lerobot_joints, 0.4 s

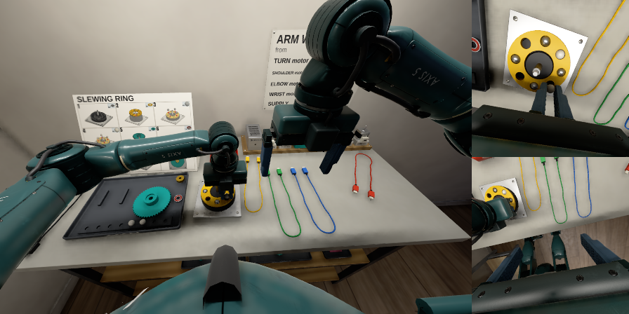R joints 96 39 -65 123 -70 111 -92, 327 -133 255, 0 0 -100, 0 -100 0, 110. L joints 78 17 -84 100 -101 94 -96, 408 7 65, 0 0 -100, 3 -100 0, 15. Torso joints 402. Base. Camera 113 -5 478, 75 -4 -66, -6 -100 0
{"right_j1.pos": 95.6, "right_j2.pos": 39.0, "right_j3.pos": -65.3, "right_j4.pos": 122.8, "right_j5.pos": -70.0, "right_j6.pos": 110.8, "right_j7.pos": -91.5, "right_grip.pos": 100, "left_j1.pos": 77.6, "left_j2.pos": 17.0, "left_j3.pos": -84.1, "left_j4.pos": 99.9, "left_j5.pos": -101.3, "left_j6.pos": 94.2, "left_j7.pos": -96.2, "left_grip.pos": 13, "t1.pos": 402.5, "forward.pos": 0.0, "left.pos": 0.0, "turn_left.pos": 0.0}

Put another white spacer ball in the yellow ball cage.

{"right_j1.pos": 95.6, "right_j2.pos": 39.0, "right_j3.pos": -65.3, "right_j4.pos": 122.8, "right_j5.pos": -70.0, "right_j6.pos": 110.8, "right_j7.pos": -91.5, "right_grip.pos": 100, "left_j1.pos": 77.0, "left_j2.pos": 17.0, "left_j3.pos": -84.7, "left_j4.pos": 99.4, "left_j5.pos": -102.1, "left_j6.pos": 93.4, "left_j7.pos": -96.5, "left_grip.pos": 8, "t1.pos": 402.5, "forward.pos": -0.1, "left.pos": 0.0, "turn_left.pos": 0.0}
